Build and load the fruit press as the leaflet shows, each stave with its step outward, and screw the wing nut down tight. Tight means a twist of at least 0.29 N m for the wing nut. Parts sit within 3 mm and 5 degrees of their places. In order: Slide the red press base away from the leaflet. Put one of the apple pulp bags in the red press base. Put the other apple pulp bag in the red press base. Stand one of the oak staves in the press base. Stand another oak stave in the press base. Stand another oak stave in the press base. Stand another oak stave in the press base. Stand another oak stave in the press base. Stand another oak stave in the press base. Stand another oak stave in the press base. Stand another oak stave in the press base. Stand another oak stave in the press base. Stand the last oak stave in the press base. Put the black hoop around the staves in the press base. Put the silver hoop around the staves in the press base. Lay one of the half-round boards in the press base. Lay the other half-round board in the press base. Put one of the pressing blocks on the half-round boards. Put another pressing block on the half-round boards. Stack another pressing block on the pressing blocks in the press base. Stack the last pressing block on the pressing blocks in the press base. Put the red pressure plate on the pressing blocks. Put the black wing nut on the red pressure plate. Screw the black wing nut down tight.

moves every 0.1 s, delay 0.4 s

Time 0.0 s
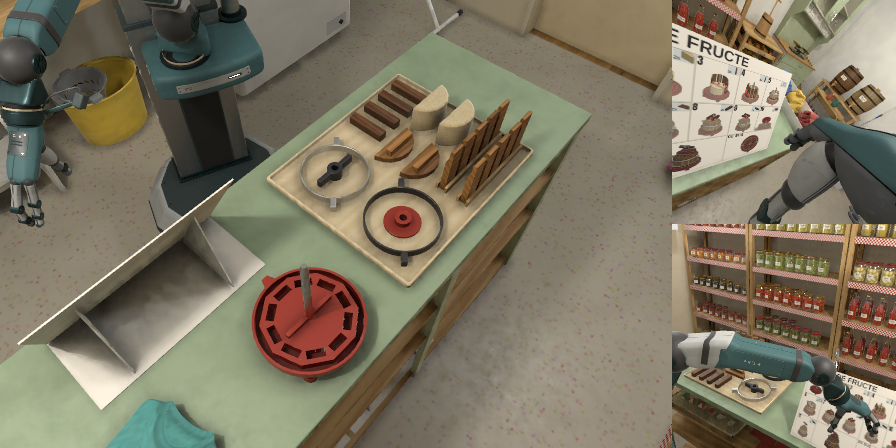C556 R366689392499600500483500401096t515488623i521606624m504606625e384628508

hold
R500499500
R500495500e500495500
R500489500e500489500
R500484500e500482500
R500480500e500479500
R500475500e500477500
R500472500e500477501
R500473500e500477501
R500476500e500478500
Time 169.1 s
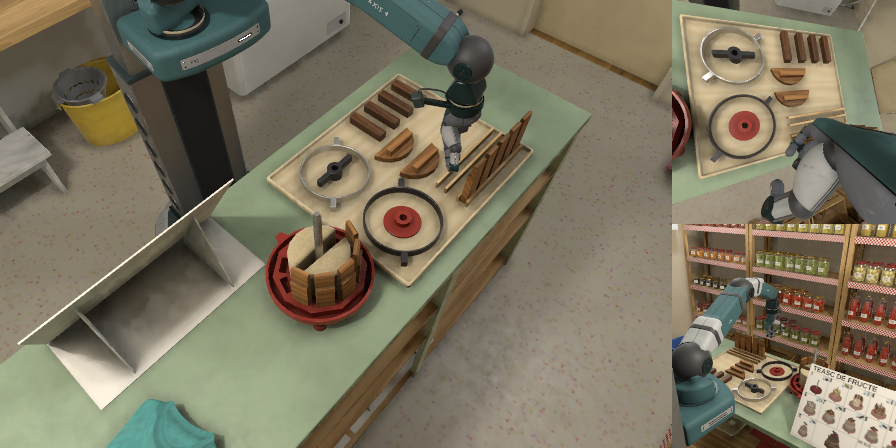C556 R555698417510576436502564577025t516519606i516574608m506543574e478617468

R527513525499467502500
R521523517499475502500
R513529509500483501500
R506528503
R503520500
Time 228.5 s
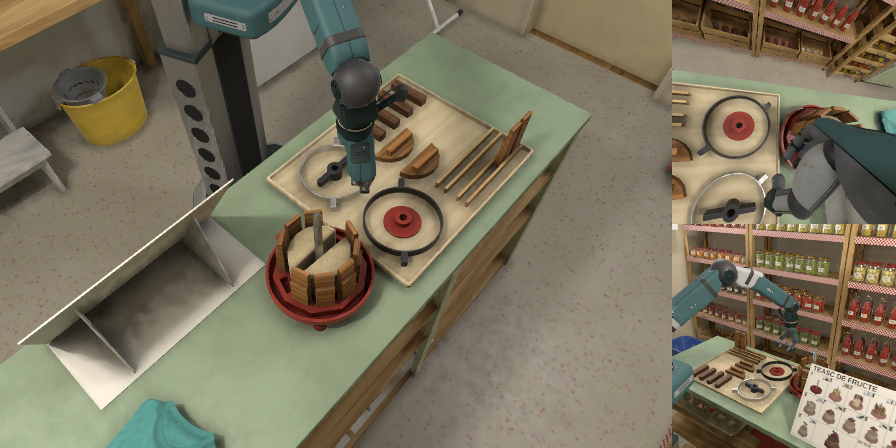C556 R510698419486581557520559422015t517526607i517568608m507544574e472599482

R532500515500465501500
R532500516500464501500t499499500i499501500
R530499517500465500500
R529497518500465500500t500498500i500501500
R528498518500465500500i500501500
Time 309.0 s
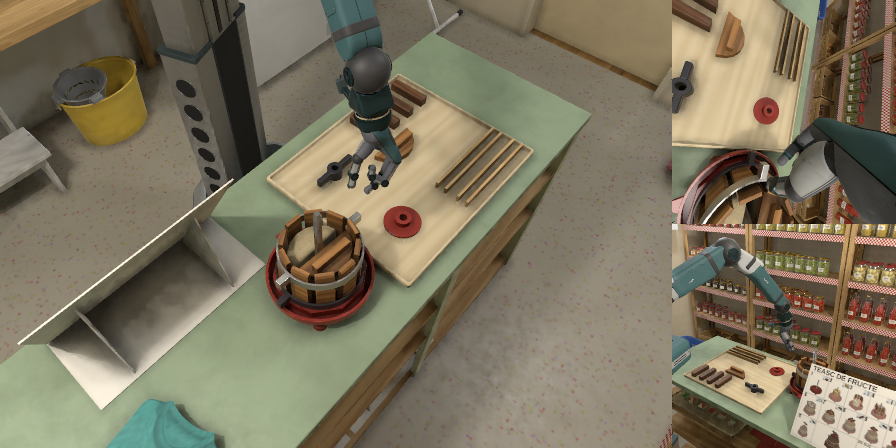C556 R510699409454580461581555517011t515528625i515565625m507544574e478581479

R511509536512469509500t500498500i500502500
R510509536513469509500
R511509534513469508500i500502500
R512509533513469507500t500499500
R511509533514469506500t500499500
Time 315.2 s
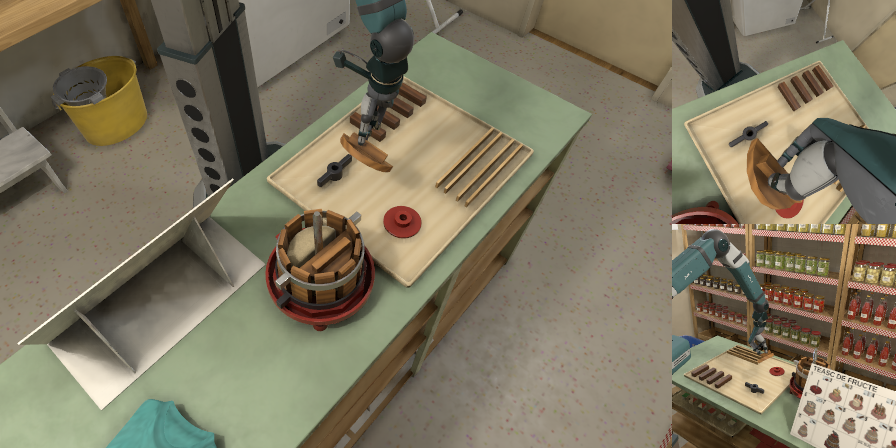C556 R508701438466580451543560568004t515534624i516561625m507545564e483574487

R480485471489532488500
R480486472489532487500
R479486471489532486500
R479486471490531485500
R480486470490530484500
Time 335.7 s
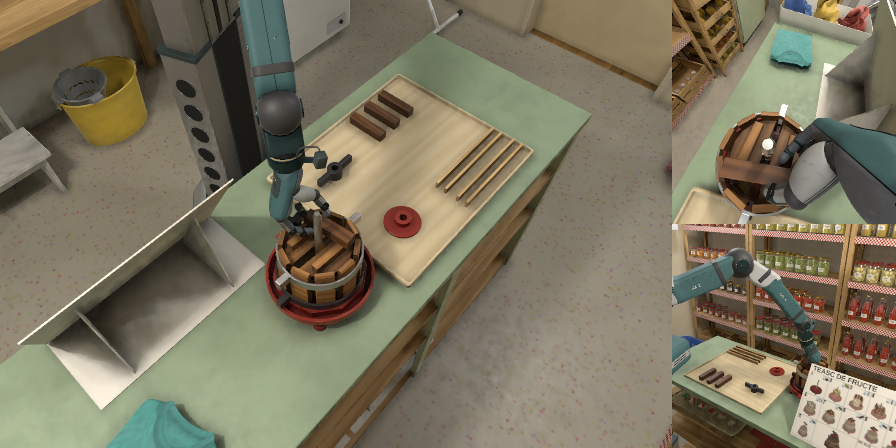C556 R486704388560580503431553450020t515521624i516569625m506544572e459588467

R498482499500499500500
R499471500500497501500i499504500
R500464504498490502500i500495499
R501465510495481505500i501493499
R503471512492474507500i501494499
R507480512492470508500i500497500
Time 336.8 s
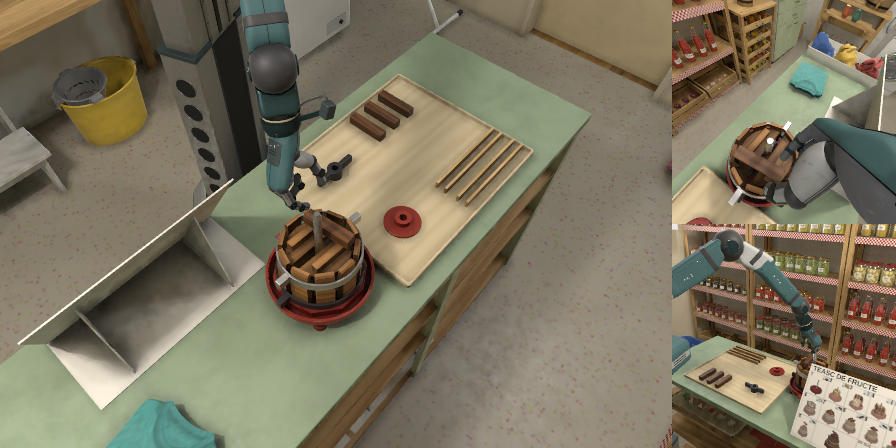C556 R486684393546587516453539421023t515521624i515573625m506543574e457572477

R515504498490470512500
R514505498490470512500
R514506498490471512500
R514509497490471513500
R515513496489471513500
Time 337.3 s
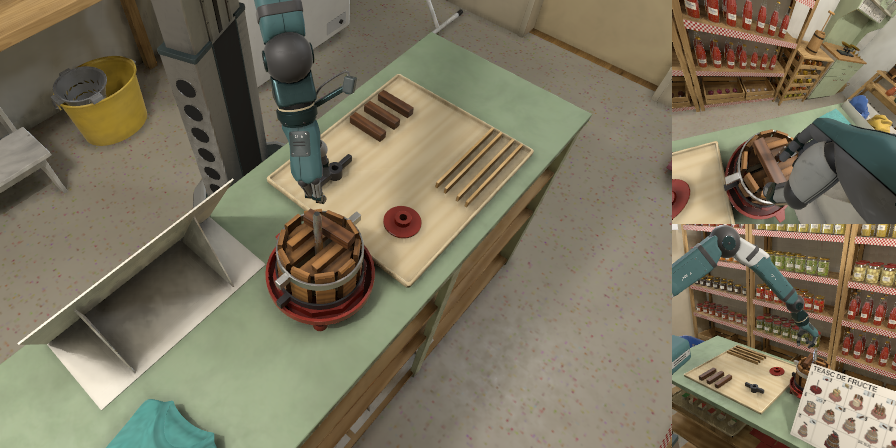C556 R492684394518597519498519402022t515521624i515573625m506543574e461572478

R514520495489473513500
R511528495490476512500
R507532497493483509500
R503531499496492504500
R501524500499498501500
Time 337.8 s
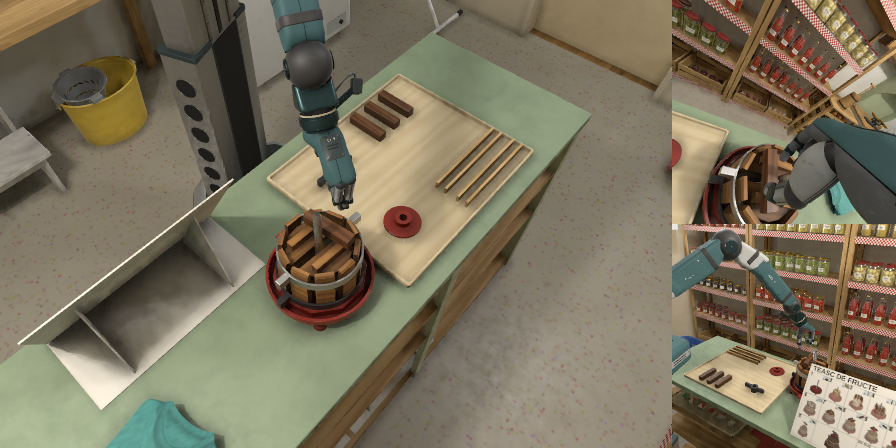C556 R498689392489599502545507411022t515521624i515573625m506543574e465576476

R500517501
R500509501
R500504501
hold
hold
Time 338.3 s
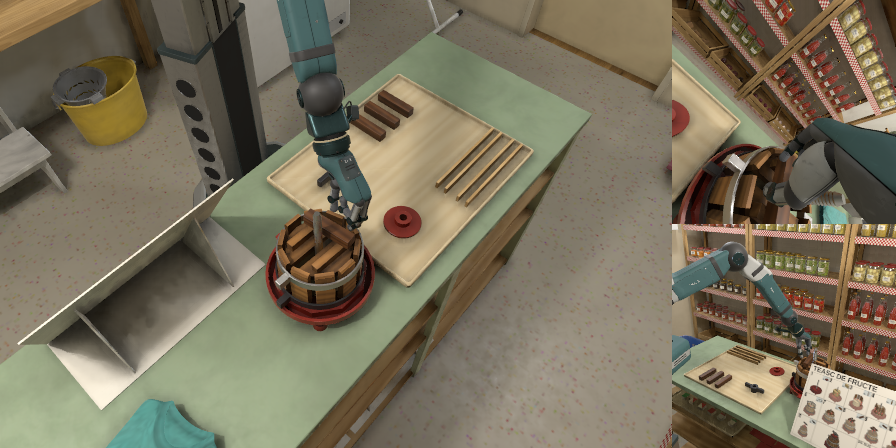C556 R500703390479597491562506422022t515521624i515573625m506543574e468585471

R499499498
R497499496
R495499495500501500500
R496499495
R498500497
R499500499
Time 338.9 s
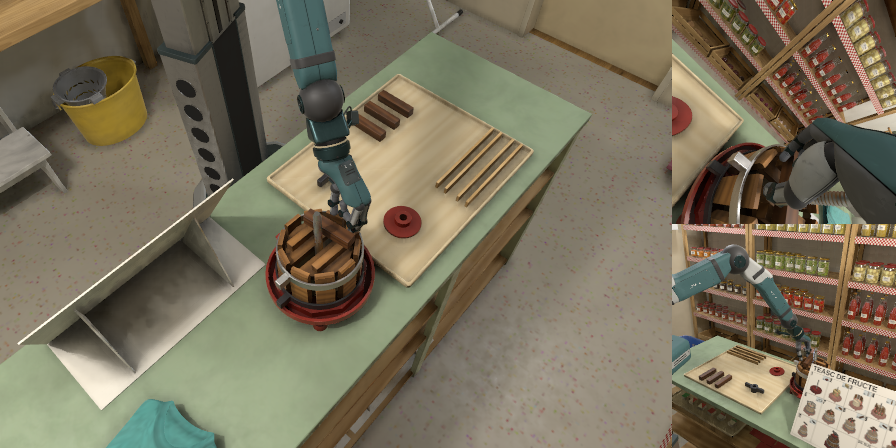C556 R499705390479597491562506421022t515521624i515573625m506543574e468586471

hold
hold
R500494501
R501486503
R502476505499499500500
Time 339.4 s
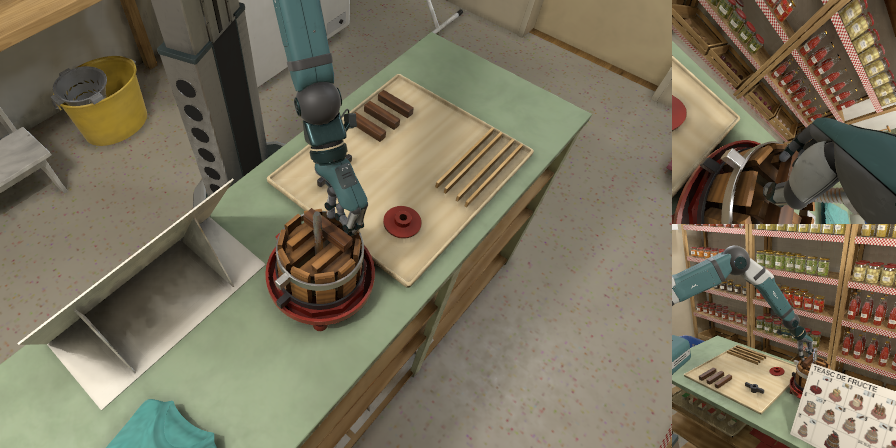C556 R498705388479597491561506421022t515521624i515573625m506543574e468587470

R504471510499497501500
R509476524499494502500
R514486539499491503500
R519499552498487504500
R522507559497484504500
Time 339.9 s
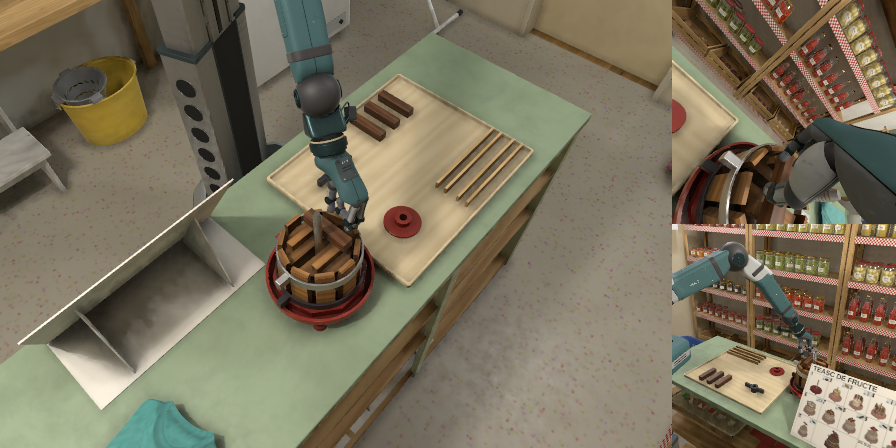C556 R498698390479597490562505421022t515521624i515573625m506543574e467580474

R523513564497483504500t500505499i500495499m500500499
R522515565497482505500t500499500i500501500m500500501
R521515566497481505500i500501500m500500501
R521515566497481504500t500497501i500503501
R522516566496480504500
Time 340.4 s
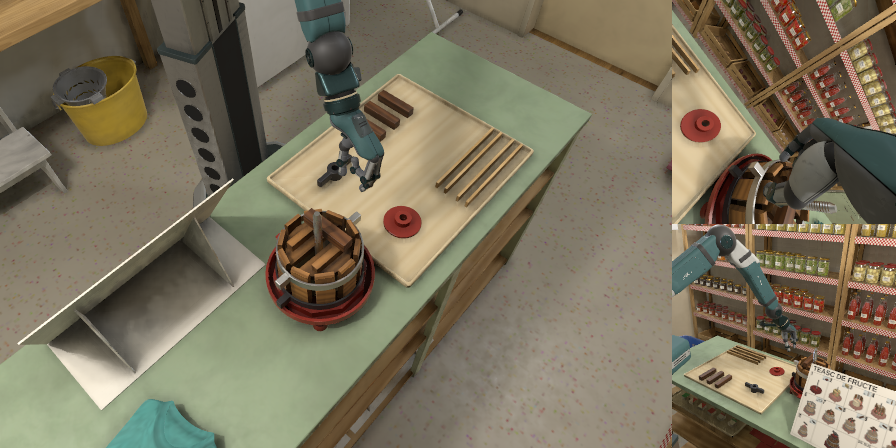C556 R507695413477595481577506436022t515521624i515572625m506543574e472569485

R523518565496479504500t500499500
R524518565496478504500
R524518566496478503500t500499500
R524519566496477503500
R522521566495476502500
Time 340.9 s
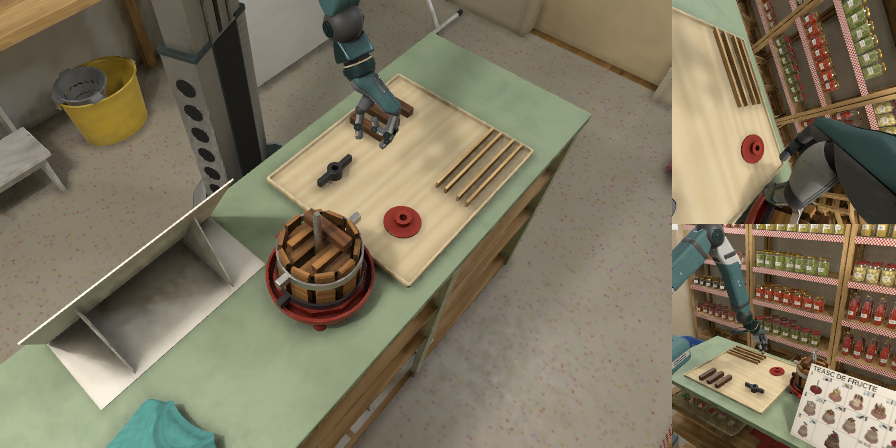C556 R517702445479592466593509465024t515520624i515574626m506543575e483567494

R523520566495476502500
R524518565495475502500
R524519564495475502500
R523523562496476501500
R520528553496480501500
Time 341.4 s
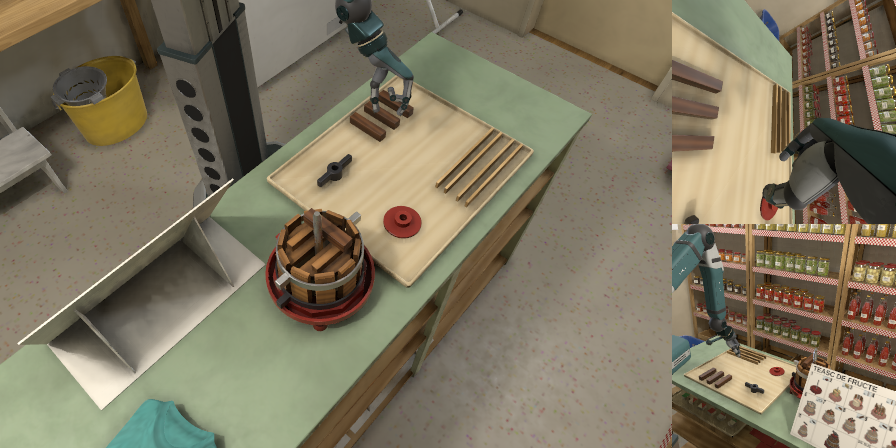C556 R528712477490587451599513504025t515519624i515574626m506543575e499573505

R514532543497484500500
R508532527498490500500
R502529514499495500500
R500524505
R500520502
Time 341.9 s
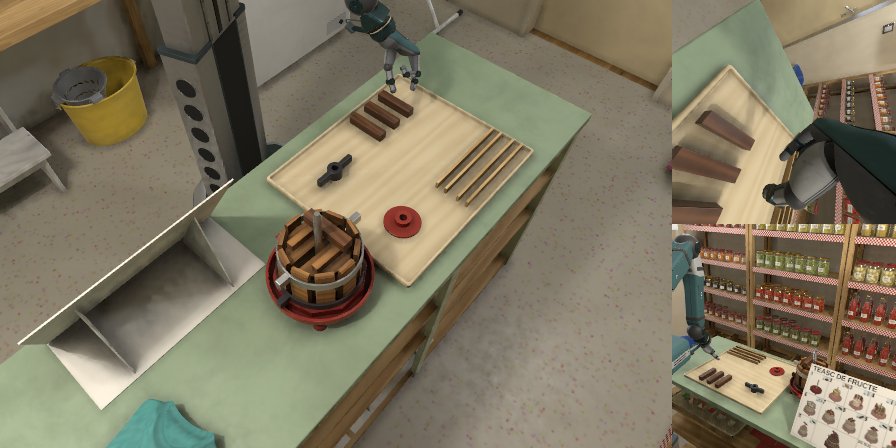C556 R539723505509582444589518541025t515519624i515574626m506543575e515586520

R500512501
hold
hold
hold
hold
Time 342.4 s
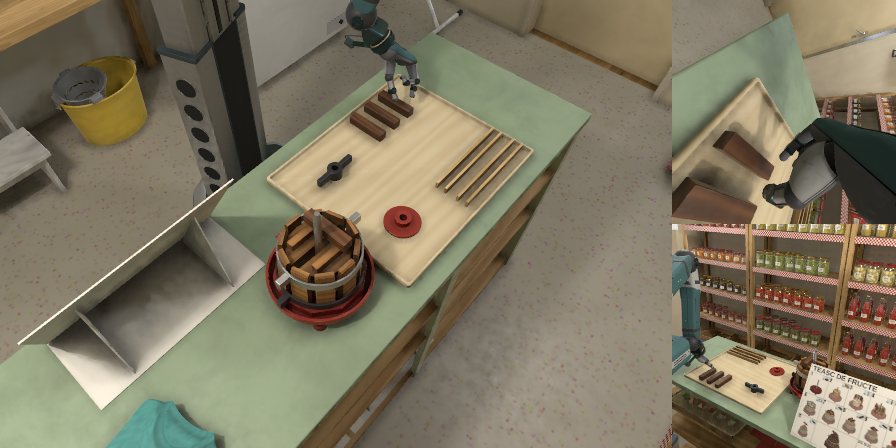C556 R540736510513581443586519547025t515519624i515574626m506543575e520598521

R500507499
R500515499t501501500i500498500
R500518499t500505499i500494499m500500499
R500515499t500501500i500498500
R500508499t500501500i500501500
R500503500
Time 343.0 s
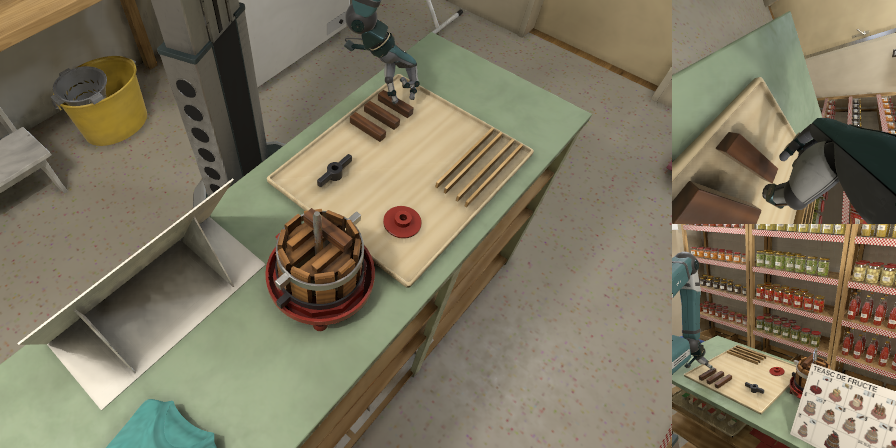C556 R540738510513581443586519547025t515519624i515574626m506543575e521601521

hold
Rt500502500i500497500
R499500500t500506499i500492498m500500499
Rt500502500i500497500m500500501
Rt500506499i500494499m500500499
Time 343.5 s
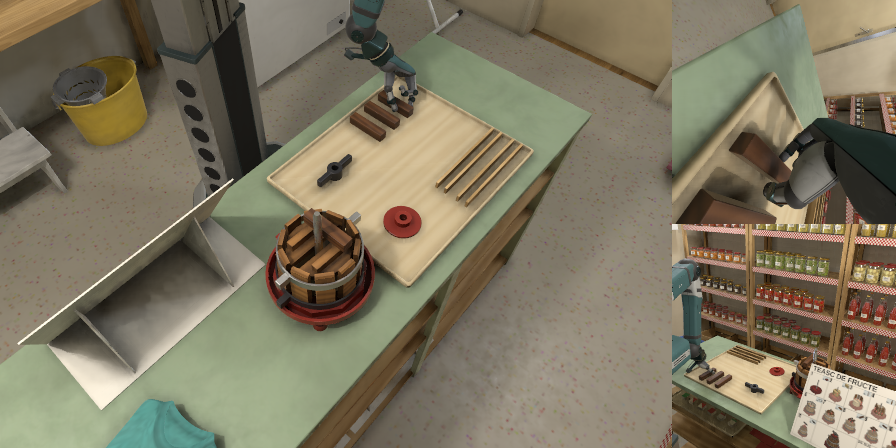C556 R540743510513581443586519547022t515521624i516572626m506543574e522606520

Rt500502501i500498501m500500501
Rt500503501i500497501
Rt500501500i500499500
Rt501506498i501494498m500500498
Rt501511497i501489496m500500497
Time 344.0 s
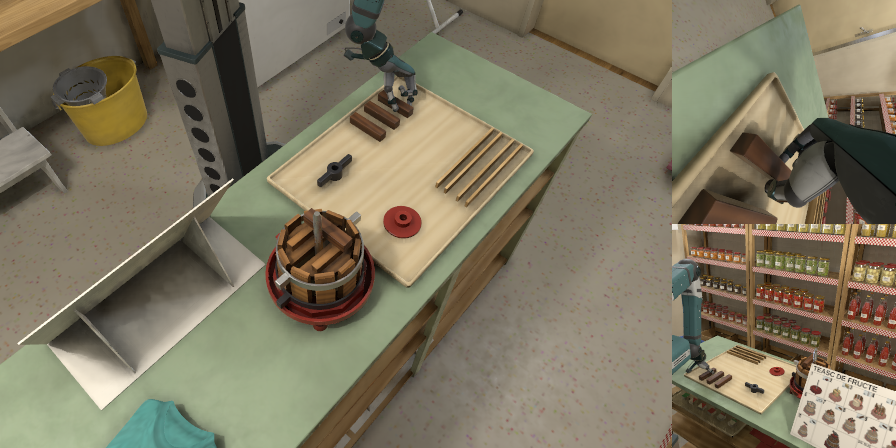C556 R540743510513581443586519547014t515526624i516566625m506543573e522606520

Rm500500497
Rt501511497i501489497m500500497
R500500500m500500497
Rm500500497
Ri502489497m500500497
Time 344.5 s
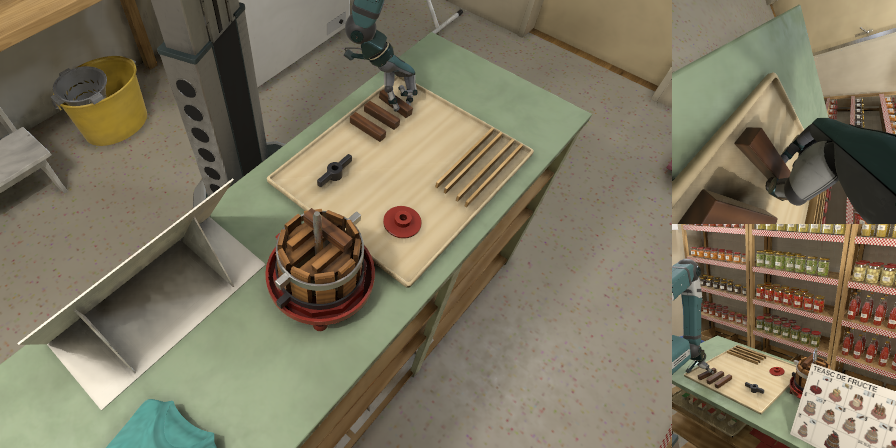C556 R540743510513581443586519547011t515528624i516564625m506543572e522606520

hold
R500499500t500510498m500500497
R500494500
R500487500m500500497
R500479500
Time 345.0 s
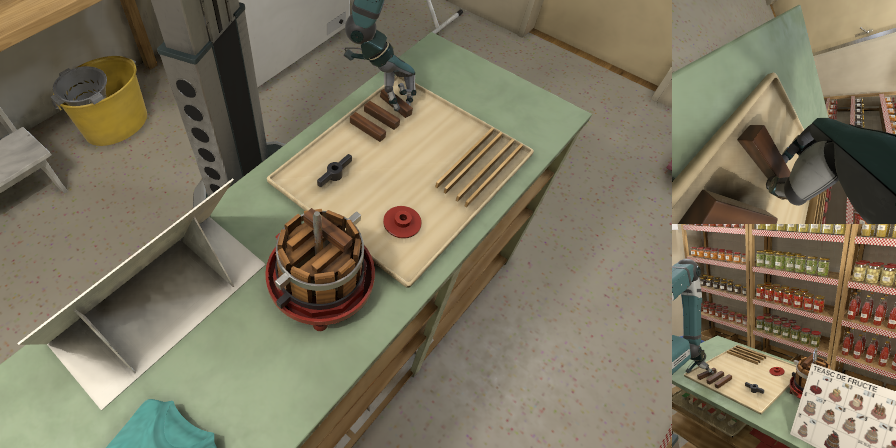C556 R540743510513581443586519547010t516529623i516564625m507543567e522606520

R500472501
R500466501501501500500m500501499
R500461498502503500500
R494461486504509500500
R487463473506516500500
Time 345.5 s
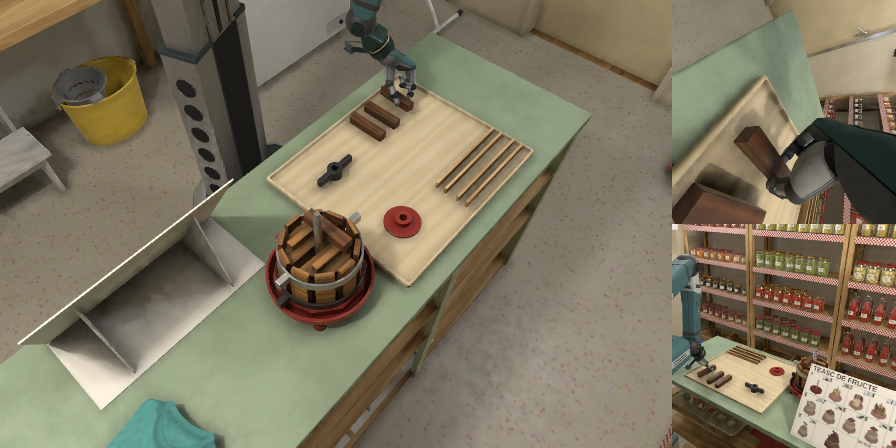C556 R540735510513581443586518547010t515529624i516564625m507543564e520597521

R480469460509524500500
R475475452512530499500
R472480450512533498500
R470482450512533498500
R470484451512533497500
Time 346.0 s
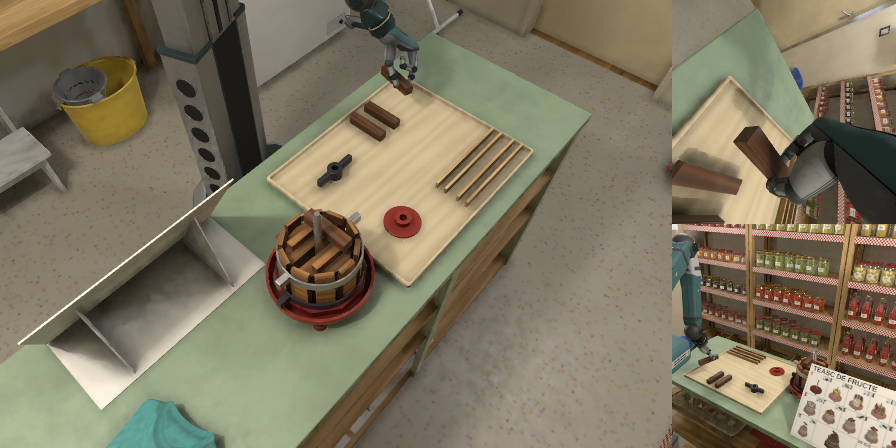C556 R535717502502586450595515529010t515529624i516564625m507544563e508577517

R470486451511533496500
R469487451511533496500
R468487451511533496500
R468486450510534495500
R467485449510534494500
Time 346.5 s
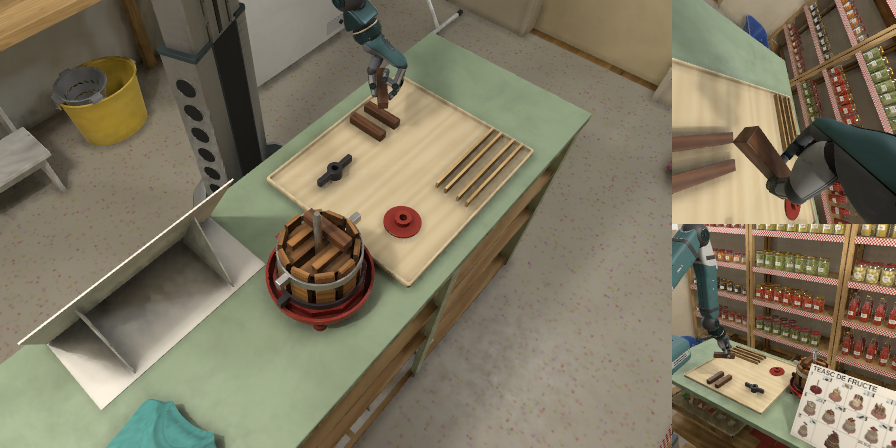C556 R520708479484595475596509474010t515529624i516564625m507544563e491567503

R466485448509534494500
R465486448509533494500
R465486448508533493500
R464486447508533493500
R462485446508533492500
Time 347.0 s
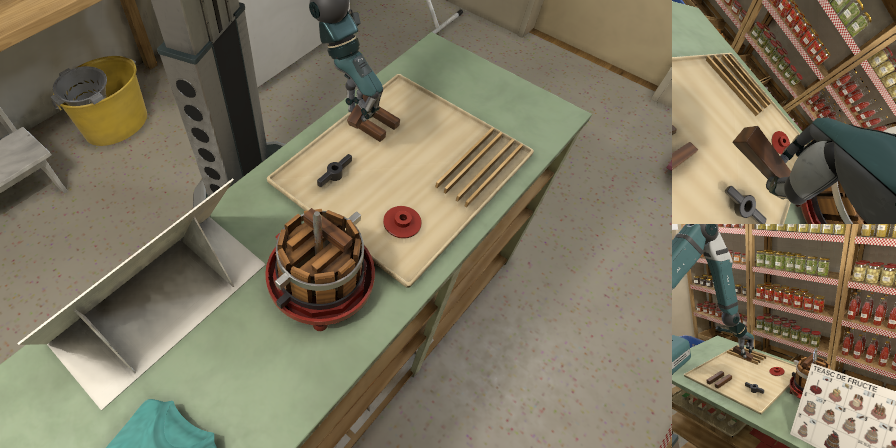C556 R505701456487599503566511426010t515529624i516564625m507544563e475562495

R461485446507534492500t501512497i501488497m500501500
R461486445507534492500
R462487444507533492500
R462487442507533492500
R462487442506533491500
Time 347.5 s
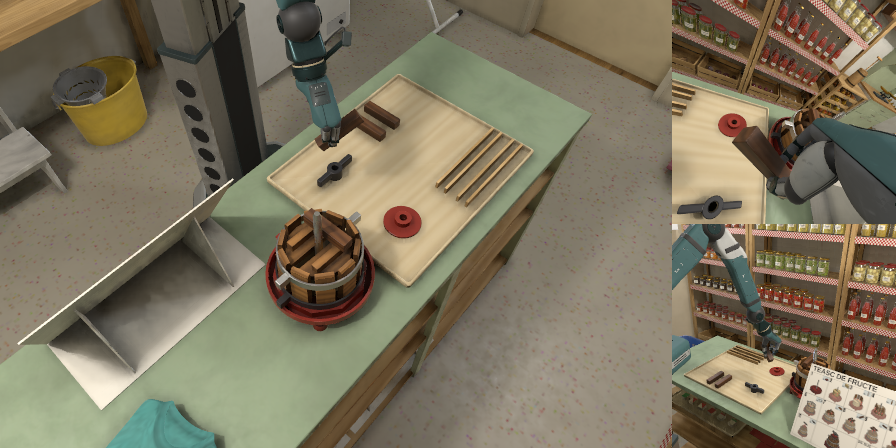C556 R489694430508598520516518403010t515529624i516564625m507545563e461561489

R463486441505532491500
R465486441505531492500
R473488444506528492500
R484492448505525493500
R502500457504519494500
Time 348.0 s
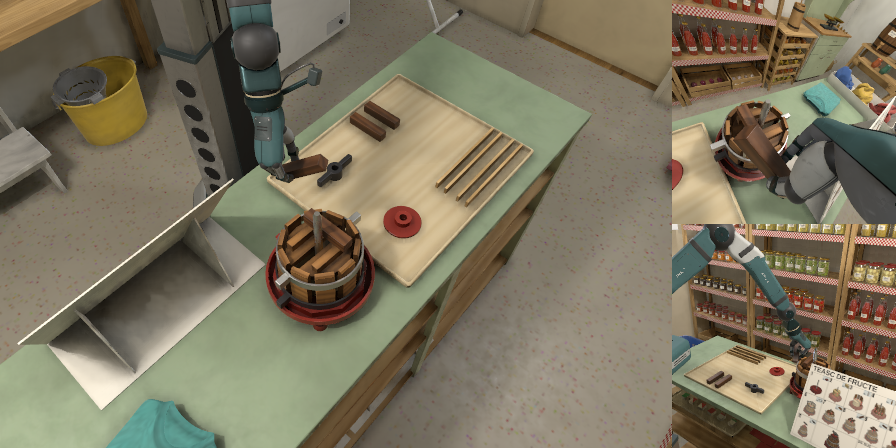C556 R472686402535592519464532412010t515530624i515564625m507545563e451567480

R517508467504513495500
R522517483503507497500
R518523497
R510523505
R505518506
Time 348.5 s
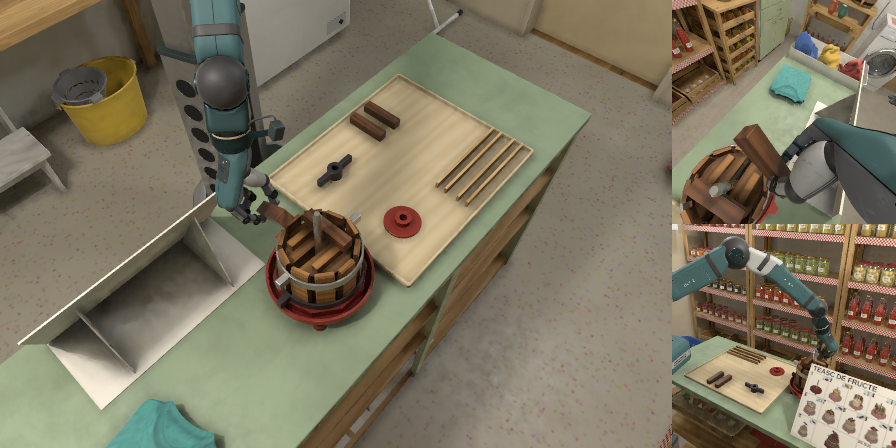C556 R469684377551585511438545436010t515530624i515564625m507545563e449582468

R502511504
hold
hold
hold
hold
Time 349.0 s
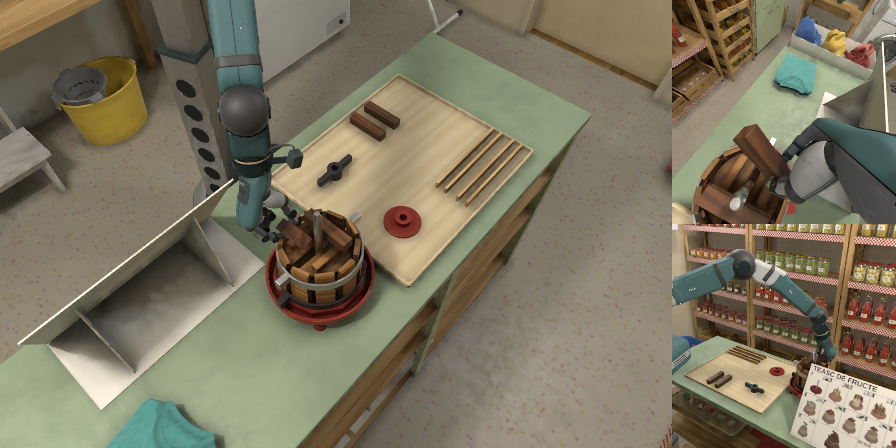C556 R474694377552584511437547438010t515530624i515564625m507545563e452588466

R502507501502498501500
R504513503504496501500t500510497i502487496
R504517504503496501500
R504515502
R504512501
R505509499
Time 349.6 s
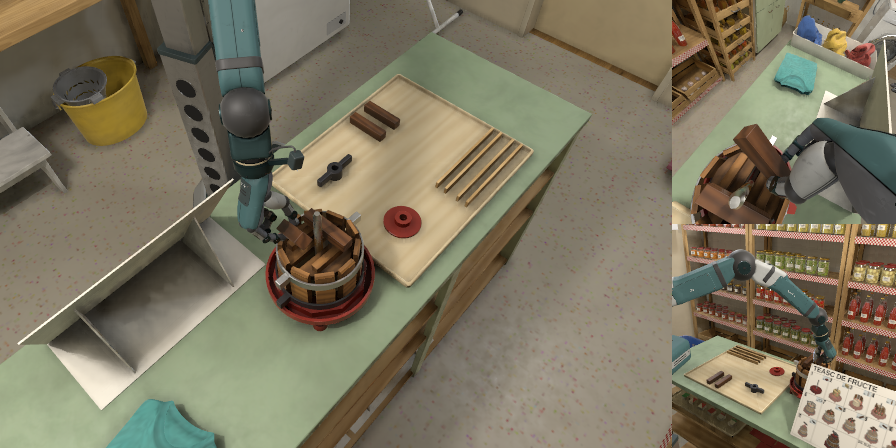C556 R474696378552585513438548438010t515530624i515564625m507545563e453591465

R504508500
R503508502
hold
R501502501
hold
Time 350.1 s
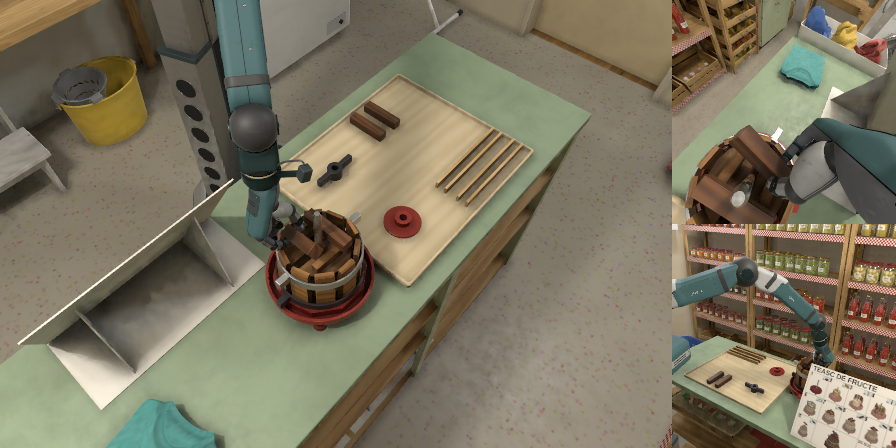C556 R477702378551585516439548437010t515529624i515563625m507545563e454595463

hold
R499499501498506498500
R498499501497511496500
R498500501497509497500
R499501501t500509498i501492498
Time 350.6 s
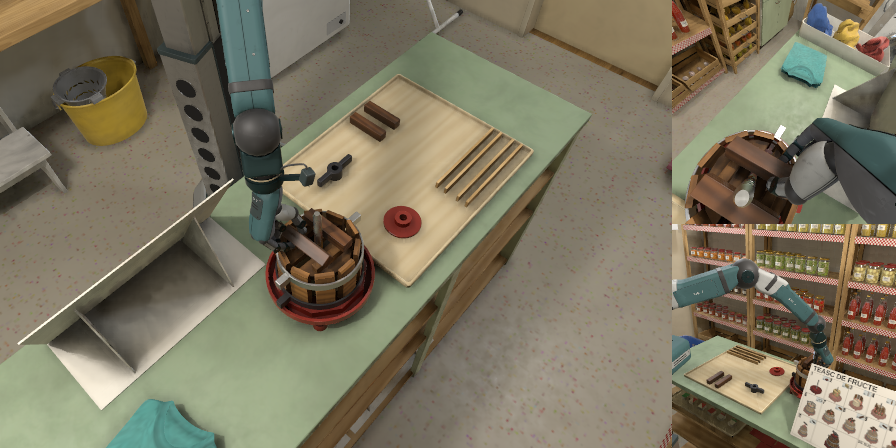C556 R477704379551585516439548437010t515529624i515563625m507545563e454595463

Rt500503499i500497499
R500501500t500499500i500501500
Rt500497500i500503500
Rt500495500i500505500
Rt500494500i500507500m500498503
